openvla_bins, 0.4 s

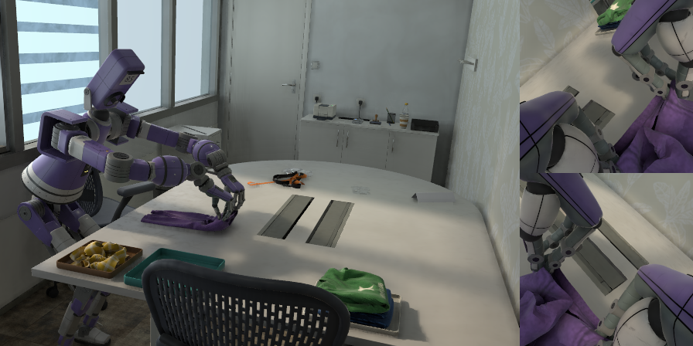R -145 173 2084, 2 96 26, 100 -4 8, 1, tips 15 33 125, 21 48 125, 8 49 126, -13 47 122. L -111 147 2190, 0 98 21, -78 -13 62, 0, tips 16 -39 125, 22 -51 126, 6 -50 126, -13 -47 122. Base. Camera 782, 6 -96 -26

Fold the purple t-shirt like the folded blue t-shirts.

112 95 125 131 127 114 0 128 128 128 128 128 128 128 128 128 128 128 128 111 95 125 119 134 119 0 128 128 128 128 128 128 128 128 128 128 128 128 128 128 128
